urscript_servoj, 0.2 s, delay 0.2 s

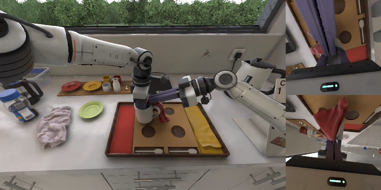R joints 54 49 -49 102 109 -54 137, 510 -62 153, 20 87 -45, -98 22 0, 2. L joints 113 -3 -125 66 -51 68 133, 515 -27 69, 0 -4 -100, -98 21 -1, 36. Torso joints 335. Base. Head -3 39. Camera 156 -5 466, 78 -4 -63, -5 -100 0
servoj([0.9394, 0.8628, -0.8526, 1.7888, 1.9044, -0.9510, 2.3879]) # right
rq_move(250) # right
servoj([1.9694, -0.0540, -2.1807, 1.1574, -0.8914, 1.1913, 2.3150]) # left
rq_move(183) # left
set_torso([0.335])
set_base([0.000, 0.000, 0.0000])
set_head([-0.0531, 0.6802])

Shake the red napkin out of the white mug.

servoj([0.9315, 0.8367, -0.8455, 1.7901, 1.9185, -0.9205, 2.3791]) # right
rq_move(255) # right
servoj([1.9597, -0.1028, -2.1909, 1.1269, -0.8929, 1.2095, 2.3313]) # left
rq_move(116) # left
set_base([0.000, 0.000, 0.0004])
